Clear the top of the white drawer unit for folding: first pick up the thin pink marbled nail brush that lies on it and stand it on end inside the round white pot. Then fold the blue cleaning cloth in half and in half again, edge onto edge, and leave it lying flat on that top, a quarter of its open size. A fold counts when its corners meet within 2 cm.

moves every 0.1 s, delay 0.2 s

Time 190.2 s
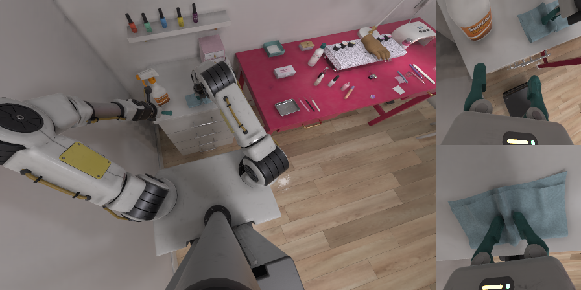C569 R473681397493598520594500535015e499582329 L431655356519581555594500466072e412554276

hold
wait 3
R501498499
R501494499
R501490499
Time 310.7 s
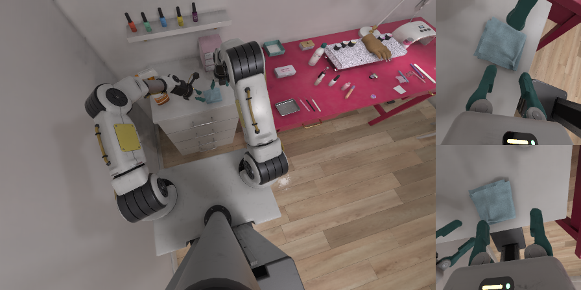C569 R502661400496599515597500525070e514566327 L477667388559576527541500409044e422584313

R507489489501500501503 L492488486499493502505
R507489488501500500500 L492488485499492501500
R507489487501500500500 L493487484499492501505
R507489486501500500500 L492487483498492502500
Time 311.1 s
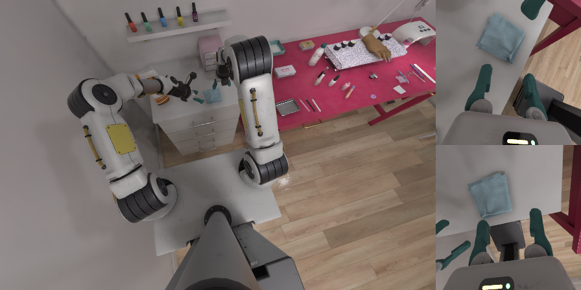C569 R504657396495598517596500527069e517561322 L473663382553578533552501414055e422575306

R508489486501500500500 L492488483498492502504
R508490486501500500500 L492489484499492502500
R508490487501500500500 L492489483499492501504
R508491487501500501500 L492489483498492501500
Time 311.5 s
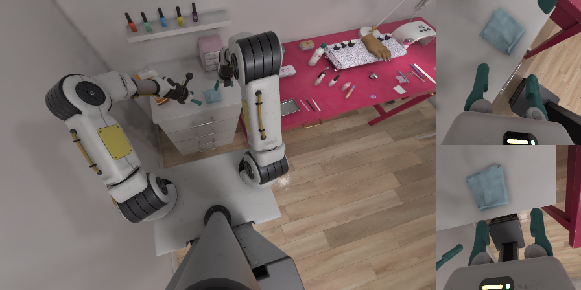C569 R507653390495598519596500527072e519556317 L470658375547580537562500421064e423566300

R508491487501500501500 L492490483498492502500
R508491486501500500500 L493490483498492502500
R508492486501500500500 L493491484499493501503
R507493487501500500500 L494492484499493501500
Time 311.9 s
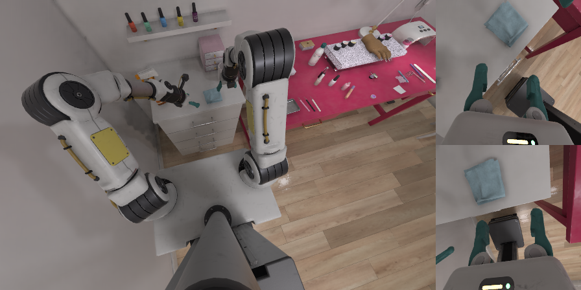C569 R510649386494598521596500527072e521551312 L466654369541582541570500429068e425559294

R507494489 L494492484499494501500
R507494490501500500500 L494493485499494501500
R507495490 L494494487499494501500
R506496490 L496495488499495501500
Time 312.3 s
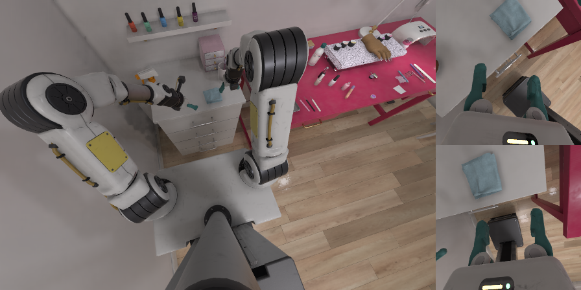C569 R513646381494597522596500527072e523548307 L464651363535583544577500436071e427553287

R505497491500500500500 L497496490499496500500
L498498493499498500500
R501499497
R500499499
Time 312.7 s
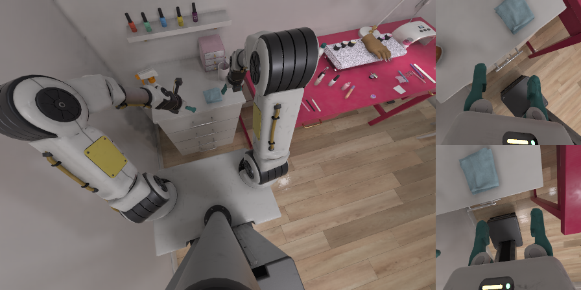C569 R516644378494597523597500525072e524545304 L462648359532584544581500441071e428549284

hold
hold
hold
hold
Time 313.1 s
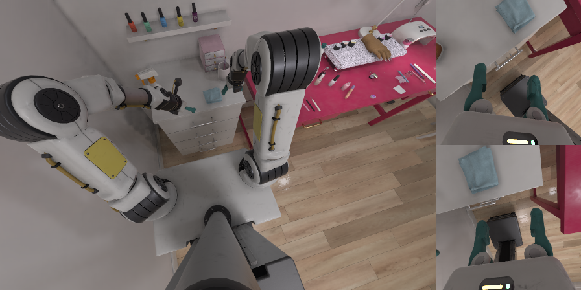C569 R516644377494597523597500525072e524545303 L461648359532584544581500442071e428549284

hold
hold
hold
hold
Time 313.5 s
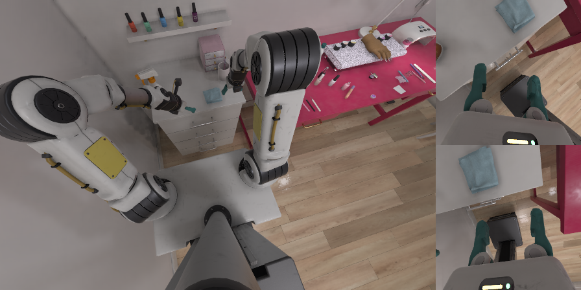C569 R516644377494597523597500525072e524545303 L461648359532584544581500441071e428549284

hold
hold
hold
hold
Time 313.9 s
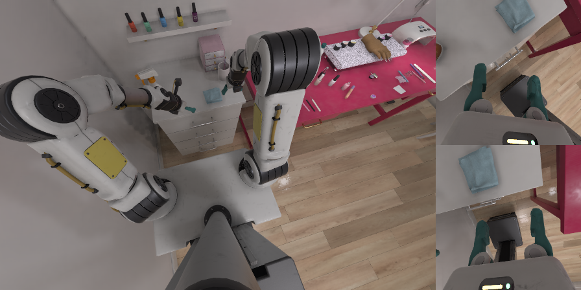C569 R516644377494597523597500525072e524545303 L461648359532584544581500441071e428549284

done
